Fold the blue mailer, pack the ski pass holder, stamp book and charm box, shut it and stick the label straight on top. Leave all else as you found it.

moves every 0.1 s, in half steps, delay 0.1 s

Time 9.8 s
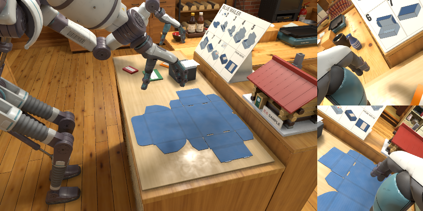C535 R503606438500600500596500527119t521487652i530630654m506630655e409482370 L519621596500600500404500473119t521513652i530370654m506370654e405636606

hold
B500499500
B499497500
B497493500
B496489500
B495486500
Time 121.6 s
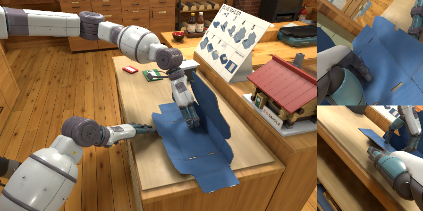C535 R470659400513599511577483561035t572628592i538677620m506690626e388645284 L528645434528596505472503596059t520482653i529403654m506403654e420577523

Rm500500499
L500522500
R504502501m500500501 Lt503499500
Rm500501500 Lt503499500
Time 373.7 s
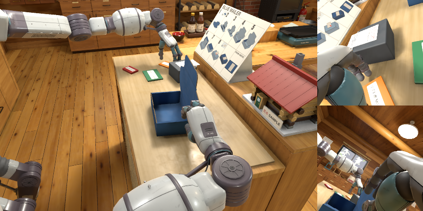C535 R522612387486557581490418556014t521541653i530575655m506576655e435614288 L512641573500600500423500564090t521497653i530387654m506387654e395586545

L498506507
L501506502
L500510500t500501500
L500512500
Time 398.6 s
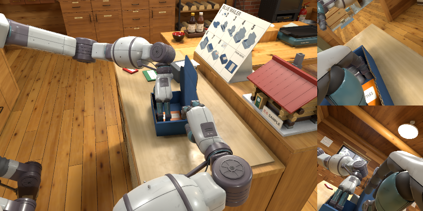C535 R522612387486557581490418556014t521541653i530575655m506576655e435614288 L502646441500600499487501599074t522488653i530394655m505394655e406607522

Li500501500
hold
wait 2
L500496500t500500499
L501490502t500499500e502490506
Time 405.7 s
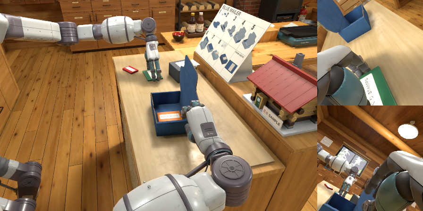C535 R522612387486557581490418556014t521541653i530575655m506576655e435614288 L489647539500600499470501595119t521515651i530376654m506375654e375596553

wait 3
Lt501490503i500507501m500502500
Lt500499500i500501500m500501500
Lt500501500i500499500m500499500
hold
Lt500499500i500499500m500498500
Lt500501500
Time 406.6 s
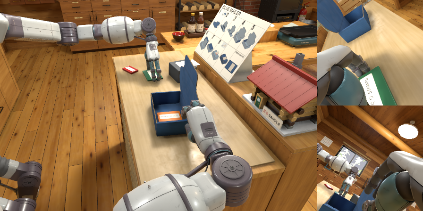C535 R522612387486557581490418556014t521541653i530575655m506576655e435614288 L489647539500600498470502595119t521517651i530374654m506374654e375596553

Lt500503498i500498500m500495500
Lm500495500
Lt500502499i500498500m500495500
Lt500500501
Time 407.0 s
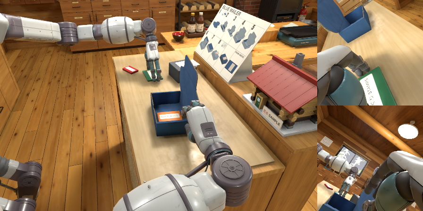C535 R522612387486557581490418556014t521541653i530575655m506576655e435614288 L489647539500600498470502595119t521519649i530372654m506370654e375596553

L500502500t500498502
L499502502498500499500
L497504505m500499501
Lm500501500
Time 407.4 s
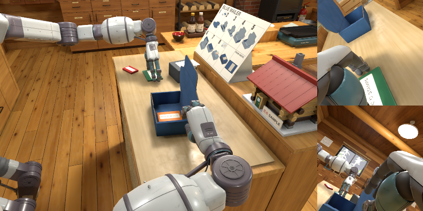C535 R522612387486557581490418556014t521541653i530575655m506576655e435614288 L488647539501600497470503595119t521518650i530371654m506368654e375597553

hold
Lm500503500
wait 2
Lt501495502i500505501m500504501
Lt501492503i500506501m500507501
Lt501489503m500511501
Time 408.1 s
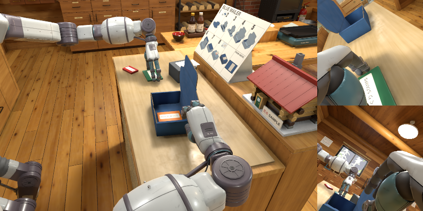C535 R522612387486557581490418556014t521541653i530575655m506576655e435614288 L488647539501600497470503595119t521517650i530373654m506369654e374597553

Lt501495502i500502501m500501500
Lt500489503i500507502m500499500
Lt500483504i499512503m500501500
Lt500482504i499513503m500503501
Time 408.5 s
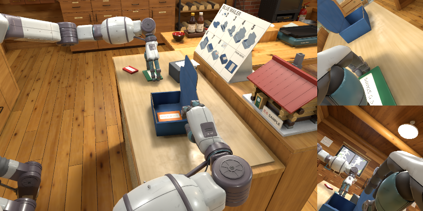C535 R522612387486557581490418556014t521541653i530575655m506576655e435614288 L488647539501600497470503595119t521514652i530374655m506372654e374597553

Lt500482505i499513503m500505501
hold
Lt501483504i500514503
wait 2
L502504499501500502500
L502504499502500501500
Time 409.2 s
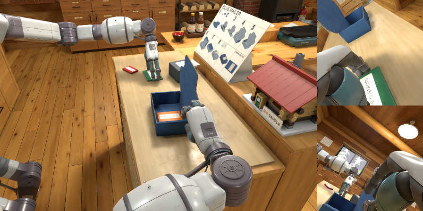C535 R522612387486557581490418556014t521541653i530575655m506576655e435614288 L488647539501600497470503595119t521514652i530374655m506373655e374597553

hold
hold
hold
hold
hold
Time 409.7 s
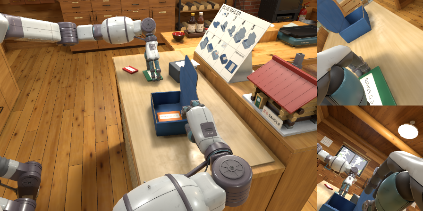C535 R522612387486557581490418556014t521541653i530575655m506576655e435614288 L488647539501600497470503595119t521514652i530374655m506373655e375597553

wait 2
L500502500
L500500500500500500500
L502494499
L502490499
L502484499
L500482500
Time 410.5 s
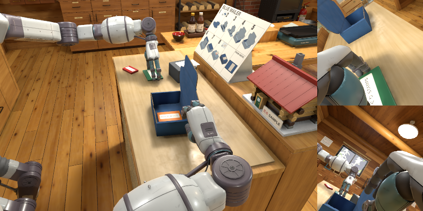C535 R522612387486557581490418556014t521541653i530575655m506576655e435614288 L489646539501600497470503595119t521514652i530374655m506373655e375596553

L498480501
L498480501
L500480500
L500484500
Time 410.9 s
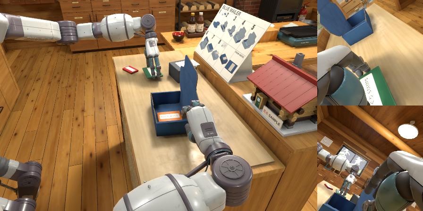C535 R522612387486557581490418556014t521541653i530575655m506576655e435614288 L488642539501600497470503595119t521514652i530374655m506373655e375595554

L500490500
hold
hold
hold
L501486489500502500500e501490504
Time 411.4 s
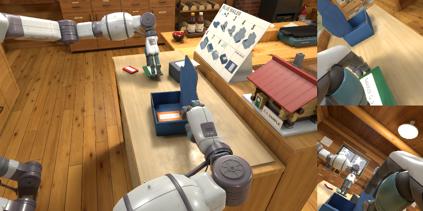C535 R522612387486557581490418556014t521541653i530575655m506576655e435614288 L488640539501600497470503595119t521514652i530374655m506373655e375594554

L499470475e499486504
L499452463499502498500e499486504
L500448450499504498500e501490504
L504454438499506498500e508494500
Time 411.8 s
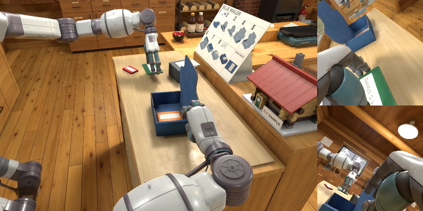C535 R522612387486557581490418556014t521541653i530575655m506576655e435614288 L488633533502600497471503596119t521514652i530374655m506373655e375592555

L510464430501506498500e517498493
L519474430501506498500e525500486
L522482429499508498500e532502482
L526486425499508498500e535504479
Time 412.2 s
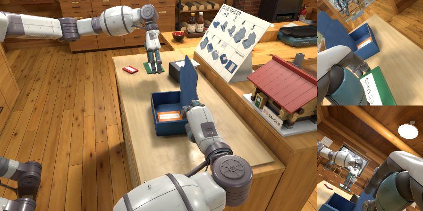C535 R522612387486557581490418556014t521541653i530575655m506576655e435614288 L491626519503600498475502597119t521514652i530374655m506373655e378591554

L525486424499508496500e535504479
L525488424499508496500
L523492424499508496500
L523496422499508498500
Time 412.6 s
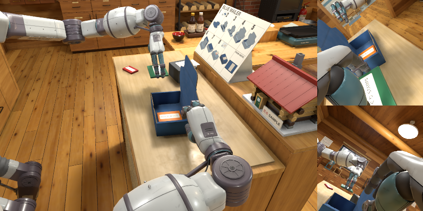C535 R522612387486557581490418556014t521541653i530575655m506576655e435614288 L497623501506600498482503598119t521514652i530374655m506373655e387593548

L523498422501506498500
L520500421501506498500
L518500421e530504474
L516498422e529502477
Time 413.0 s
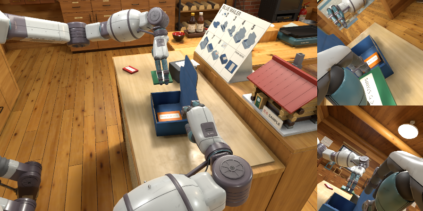C535 R522612387486557581490418556014t521541653i530575655m506576655e435614288 L501623487506600498486503599119t521514652i530374655m506373655e393594543

L514496423
L512500421
L512500421
L511502419498500499500
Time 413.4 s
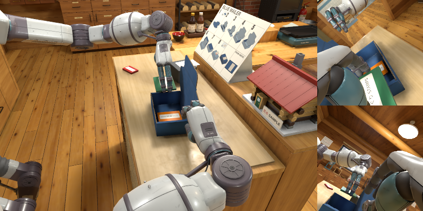C535 R522612387486557581490418556014t521541653i530575655m506576655e435614288 L504623470507600498486503599119t521514652i530374655m506373655e399595537

L514504421
L514506421e531502466
L515508425
L514514427
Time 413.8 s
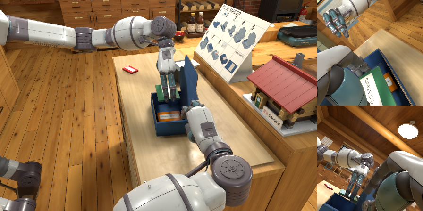C535 R522612387486557581490418556014t521541653i530575655m506576655e435614288 L507624454507600498486503599119t521514652i530374655m506373655e406597530

L510530430
L506552457t501484504i499514503
L502568485
L500560500
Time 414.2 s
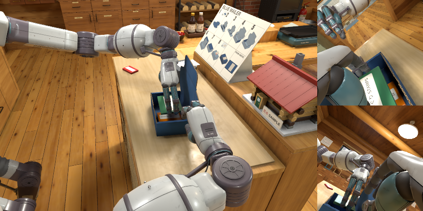C535 R522612387486557581490418556014t521541653i530575655m506576655e435614288 L509634442507600498486503599119t521514652i530375655m506373655e410602522

L498542501
L500526500
L499522498
L502518499e501502502
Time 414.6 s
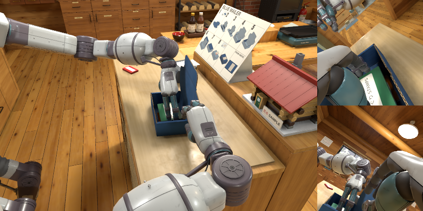C535 R522612387486557581490418556014t521541653i530575655m506576655e435614288 L509641442507600497486504599119t521514652i530375655m506373655e408605522

L500516500502500499500
L501510502
hold
hold
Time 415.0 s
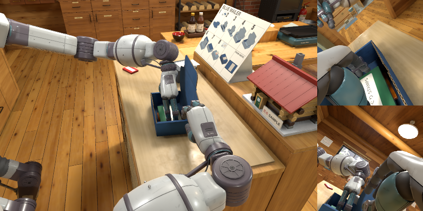C535 R522612387486557581490418556014t521541653i530575655m506576655e435614288 L509644442507600498486503599119t521514652i530375655m506374655e408606522

hold
L500502500t500492502i500507501m500501500
L500504500t500501500i499500500m500499500
Li500499500
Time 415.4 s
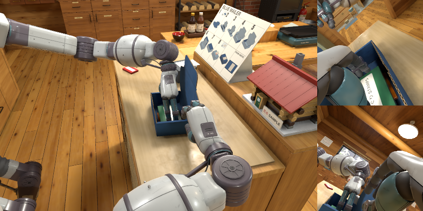C535 R522612387486557581490418556014t521541653i530575655m506576655e435614288 L509644442507600498486503599119t521514652i530375655m506374655e408606522

L500502500t500501500i500499500
L500494500t500501499m500499500
L500484500t500502499i500499500m500498500
L501466502t500505497i500495498m500495498
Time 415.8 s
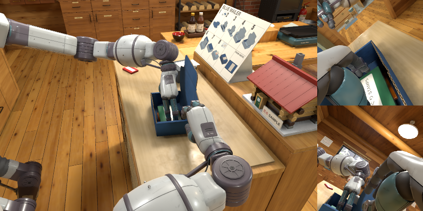C535 R522612387486557581490418556014t521541653i530575655m506576655e435614288 L509643442507600498486503599119t521517651i530374655m506372655e408606522

L501456502t500503499i500493497m500495498
L500468500t500501500i500494497m500496498
Lt501499501
L500500500m500499499
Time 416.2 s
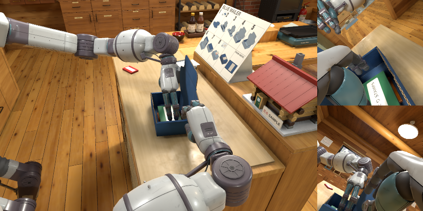C535 R522612387486557581490418556014t521541653i530575655m506576655e435614288 L509637442507600498486503599119t521519650i530367652m506367653e409603522

hold
Lt500499500m500499500
hold
L498490501t500493503i500503502m500503502
L496470501t500491503i500506503m500507502
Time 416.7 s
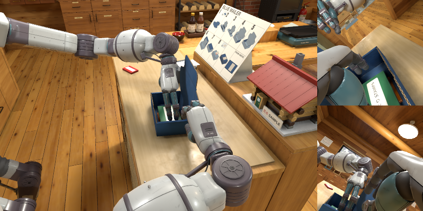C535 R522612387486557581490418556014t521541653i530575655m506576655e435614288 L509636443507600498486503599119t522518650i530366651m506366653e409603523

L493450511t500488503i500509503m500510502
L489438524t500489502i500511502m500511501
L483448549t500494500m500505500e485472534
L480468573t500499500i500505500m500504500e470478545
